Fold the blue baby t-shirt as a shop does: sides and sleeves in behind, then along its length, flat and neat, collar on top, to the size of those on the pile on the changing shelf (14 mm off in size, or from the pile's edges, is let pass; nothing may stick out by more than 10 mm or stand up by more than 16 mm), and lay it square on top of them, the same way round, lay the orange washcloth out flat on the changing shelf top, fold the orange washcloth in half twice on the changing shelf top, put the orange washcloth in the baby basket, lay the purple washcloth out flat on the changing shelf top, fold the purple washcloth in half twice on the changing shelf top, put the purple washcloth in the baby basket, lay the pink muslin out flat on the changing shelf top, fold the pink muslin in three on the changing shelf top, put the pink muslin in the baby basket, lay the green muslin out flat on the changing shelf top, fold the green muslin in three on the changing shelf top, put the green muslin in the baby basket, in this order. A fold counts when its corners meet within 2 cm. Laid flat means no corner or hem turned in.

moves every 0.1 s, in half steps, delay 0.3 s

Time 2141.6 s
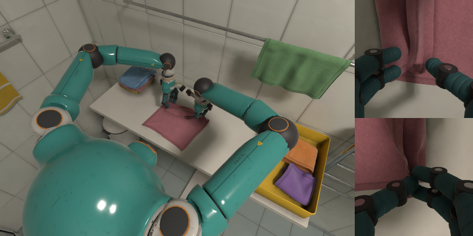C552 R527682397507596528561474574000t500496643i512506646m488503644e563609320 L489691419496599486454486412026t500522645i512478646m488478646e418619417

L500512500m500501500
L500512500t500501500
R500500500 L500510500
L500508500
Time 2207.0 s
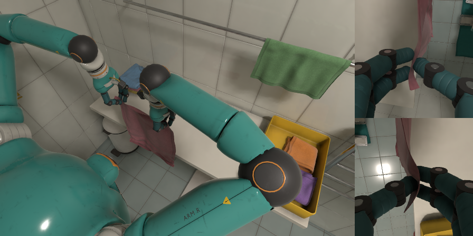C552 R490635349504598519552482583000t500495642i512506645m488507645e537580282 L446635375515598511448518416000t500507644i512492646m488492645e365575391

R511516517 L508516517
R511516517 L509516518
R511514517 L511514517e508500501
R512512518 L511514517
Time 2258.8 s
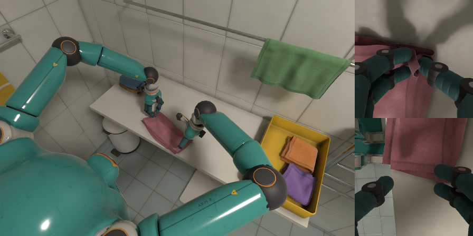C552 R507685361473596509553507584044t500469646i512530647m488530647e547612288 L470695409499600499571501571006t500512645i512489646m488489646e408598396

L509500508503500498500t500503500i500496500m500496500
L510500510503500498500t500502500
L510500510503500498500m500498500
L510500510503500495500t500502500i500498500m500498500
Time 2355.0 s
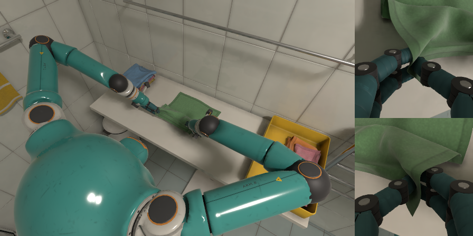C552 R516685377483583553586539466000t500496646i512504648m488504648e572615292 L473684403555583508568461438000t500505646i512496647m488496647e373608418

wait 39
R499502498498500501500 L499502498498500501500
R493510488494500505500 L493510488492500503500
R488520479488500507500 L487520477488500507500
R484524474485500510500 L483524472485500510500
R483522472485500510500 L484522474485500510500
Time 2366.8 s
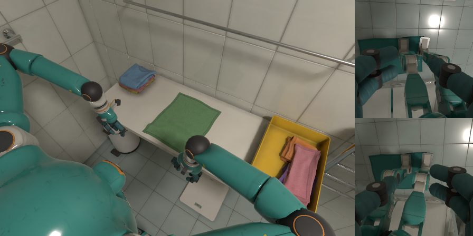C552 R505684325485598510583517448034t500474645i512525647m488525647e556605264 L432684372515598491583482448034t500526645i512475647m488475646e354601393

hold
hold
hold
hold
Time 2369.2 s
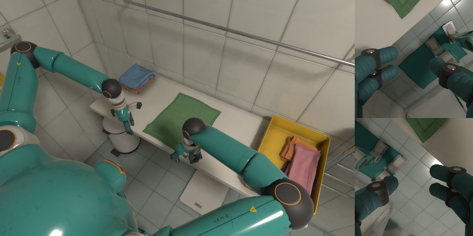C552 R507686341491599505597508523034t500474645i512525647m488525647e554608280 L446686379508599494521492403034t500526645i512475647m488475646e373603399

R496510524495470504500 L529510510495530504500
R494510525496470501500 L530510509495532504500t500501500
R494510525496470501500e482506535 L527510509497530502500
R494512525497470502500 L526512510497530502500
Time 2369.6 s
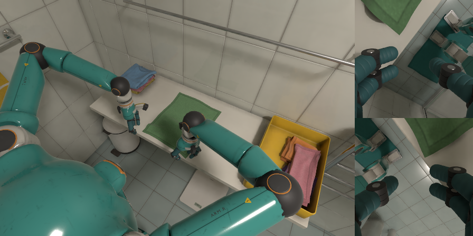C552 R506687346489599499589511544034t500474645i512525647m488525647e551611287 L451687381505599490499490401034t500526645i512475647m488475646e380605400

R494512525497470502500 L525512508495530504500
R493514521496470501500 L523512507495530504500
R495512517496472501500 L521510507498530504500
R496512514496472501500 L518512506498530504500
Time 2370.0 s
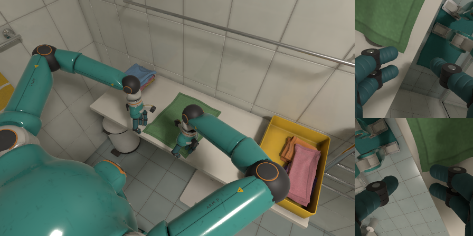C552 R505689351488599493577514563034t500474645i512525647m488525647e548613294 L457689383499599486477486404035t500527645i512475647m488475646e388608400

R496512511496470501500 L512512503495530504500
R499512508496472501500 L507512502495526504500
R500514503497482502500 L503514500498516501500
R499514498t500499500m500501500 L500514497500506500500m500499500
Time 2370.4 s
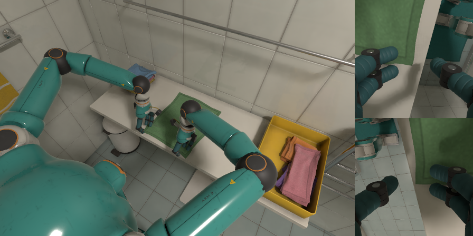C552 R504692354489598487561517577034t500474645i512525647m488525647e544617300 L461692384493598484456483412035t500527645i512475647m488475646e395612400

R498514497 L498514497
R498514497 L496514495498500501500
R498512494498500501500 L495512494
R498508494 L494508492e500496500
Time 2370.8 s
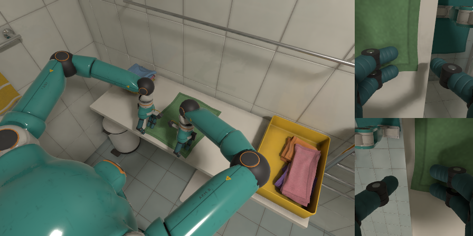C552 R504694355489598483552520583034t500474645i512525647m488525647e543618301 L462694384490598483448481417035t500527645i512475647m488475647e396614400

R496504495 L495504491
R495502494 L494502489i500499500
R495502491i500501500 L493502491
R495500491 L491502489
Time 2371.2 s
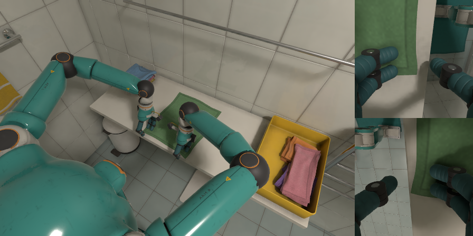C552 R503697354489598483552520583035t500473645i512525647m488526646e544620301 L461696383489598483448480417035t500527645i512475647m488474646e396614400

R495500491 L492502486i500499500
R495502491 L492502486
R494502489 L492502486
R493500488 L490502485
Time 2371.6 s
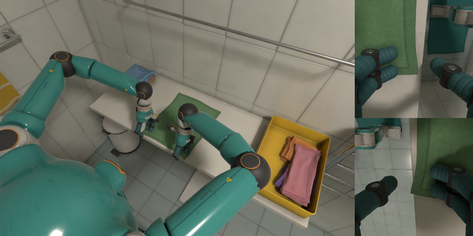C552 R503697353489598483552520583035t500473645i512526647m488525646e544620300 L460697381490598483448480417035t500527645i512475646m488474646e395614400

R493500488 L489502483
R493500488 L489502483
R492502486 L489502483m500499501
R493502488m500501501 L489502483
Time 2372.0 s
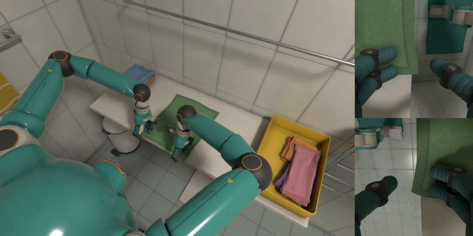C552 R501697350489598483552520583036t500473645i512526647m488526646e545619299 L458697377490598483448480417036t500527645i512474646m488474646e394613401

R495500491 L493502488
R498500497 L496502495
hold
hold
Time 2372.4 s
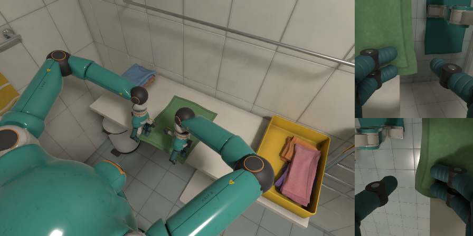C552 R499697348489598483552520583036t500473645i512526647m488526647e546619298 L455696374490598483448480417036t500527645i512474646m488474647e393613401

R500502500
hold
R500504500503500498500e500490500 L499504498503500498500
R498506497514500492500 L498506497512500493500
R496508495522500485500m500501500 L496508495521500488500
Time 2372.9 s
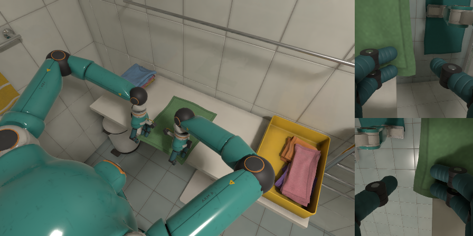C552 R499697347489598483552520583036t500473645i512526647m488526647e546619298 L455696374490598483448480417036t500527645i512474646m488474647e393613401

R498508494524500486500m500502500 L495508494526500484500
R498508494524500486500 L496508495525500483500e493484498
R498508494526500484500 L496510495525500483500
R498510497526500484500i500501500m500503501 L498510497526500484500t500501500m500498500
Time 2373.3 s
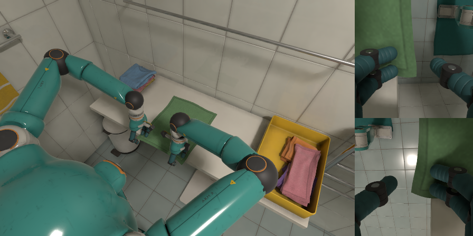C552 R499698347498600496553504585035t500473645i512526647m488525646e547616296 L455697373498600497447496416036t500527645i512474646m488474647e391611401

R498510497526502484500 L498508497524500486500
R498510497524502486500 L500508497524500486500
R499510498524500486500i500501500 L500508497523500484500
R500510497522500485500 L500508497522500485500m500498500
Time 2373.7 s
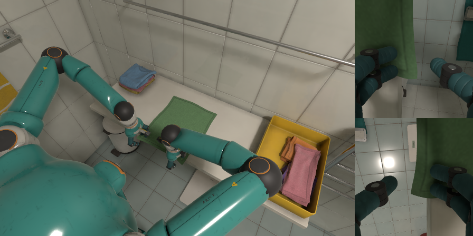C552 R499699347508599513552484584036t500473645i512526647m488526646e547615295 L455699373508599513447516417036t500527645i512474646m488474647e391609400

R500510497522500485500 L499510498523500487500
R500512500523500487500m500501500 L499510498523500487500m500501500
R500512500523500487500 L500508500523500487500
R500510500521500488500 L500508500522500485500
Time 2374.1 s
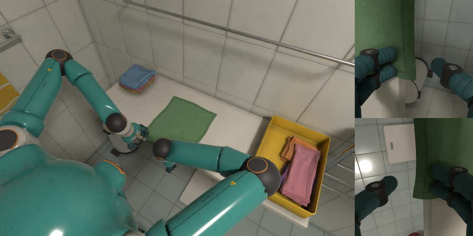C552 R499700347519593530550464579037t500473645i512527647m488528647e547616296 L455700373519594530450535421038t500528646i512474646m488472647e393612401

R500508500520500487500m500499500 L500508500522500485500e526526497
R501508502522500485500t500501500 L500506500524500486500t500499500
R502506503526500484500t500505499i500496499m500496499 L502504503526500484500t500494498i500504499m500504499
R502504503526500484500t500505500i500495500m500494500 L502504503526500484500t500495500i500505500m500505500
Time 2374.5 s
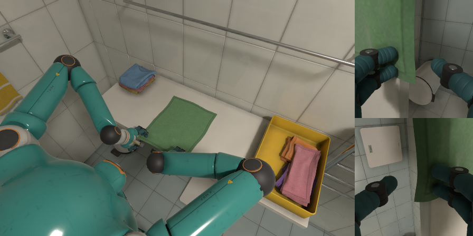C552 R499702347528585545545447572038t500473645i512527646m488528647e546621297 L455702373529585545455553428037t500528646i512474646m488473647e397618401

R504504505528500483500 L502504506526498484500t500496500e535536490
R502502506523500487500t500504500i500496500m500495500 L504502505523500487500t500497501i500504501m500504501e538522487
R504500505512500493500t500504500i500496500m500495500 L504500505514500492500t500496500i500504500m500505500
R504496505t500504500i500496500m500495500 L504496505t500496500i500505500m500505500
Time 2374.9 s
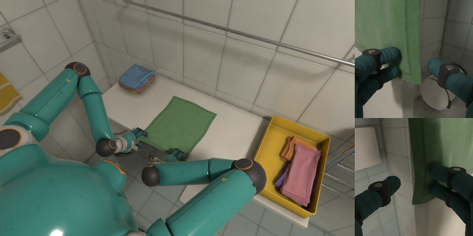C552 R500702348538569562536427558029t500477645i512523646m488523647e543630301 L455702374539569561463572441028t500523645i512478646m488477646e406626399

R502494503t500504500i500496500m500495500 L501494504t500495500i500505500m500506500
R501492504t500504500i500496500m500495500 L501492502t500496500i500505500m500505500
R501496502t500504500i500496500m500495500 L500496500t500499500i500501500m500501500
Ri500496500 Lt500494498i500505498m500505498
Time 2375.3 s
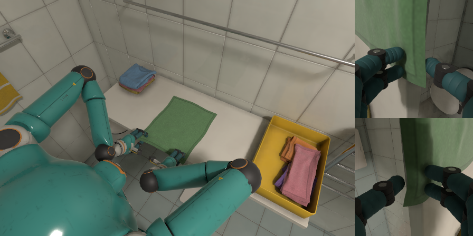C552 R500702349540564565534423554019t500482645i512519646m488518647e543631302 L456701375541564565466577446018t500518645i512483647m488483647e408627398

Rt500504499i500497499m500496499 Lt500499500i500501500m500501500
R500500500502500499500t500510496i500493498m500492497 Lt500495498i500505498m500505498
Rt500512495i500492497m500490496 Lt500491496i500508497m500508497
Rt500507497i500494498m500493497 Lt500501500i500499500m500499500
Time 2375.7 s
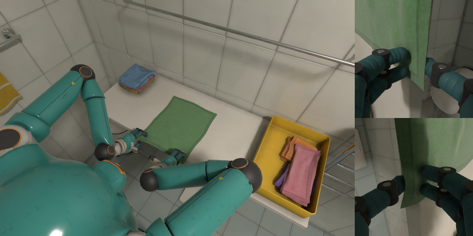C552 R501701349540564565534423554011t500486645i512515646m488514647e543631302 L456701375541564565466577446010t500514644i512486646m488487646e408626398

Rt500501500i500498500m500496499 Lt500499500i500501500m500501500
R499504498t500498502i500501501m500497500 Lt500495498i500504499m500504499
Rt500497502i500502501m500499500 L501502502t500492497i500506498m500506498
Rt500497501i500502501m500499500 Lt500495499i500504499
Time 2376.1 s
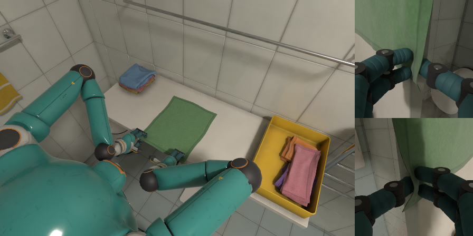C552 R501701349541563566533423554000t500495642i512509644m488510645e543631302 L456701375541564565466577446005t500511643i512489645m488489645e408626398

Rt500498501 Lt500498500i500503500m500503500
Rt500498501i500501501m500499500 Lt500499500i500502500m500502500
Rt500498501i500501501 Lt500500501i500501500m500501500
Lt500501500m500501500
Ri500501500 Lt500502501i500500501m500500501
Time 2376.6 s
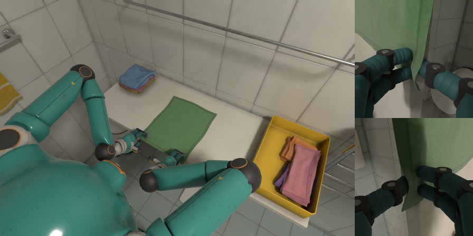C552 R500701349541563566533423554005t500490645i512512646m488511646e543631302 L456701376541564565466577446002t500509644i512490645m488491645e408626398

hold
R501502502498500501500m500499500 Lt500499500i500501500m500501500
R500498500497500502500t500499500 L500500500498500501500m500502500
R500496500497500502500t500500501i500497501m500498501 L500496500497500502500t500497499i500503499m500503499
R500496500495500504500t500504499i500497499m500497499 L500496500495500504500t500493497i500506498m500506498
R500494500494500502500t500510496i500492497m500493497 L500496500494500502500t500490495i500509496m500509496
R500496500494500502500t500515493i500489495m500489495 L500496500494500502500t500490495i500509496m500509496
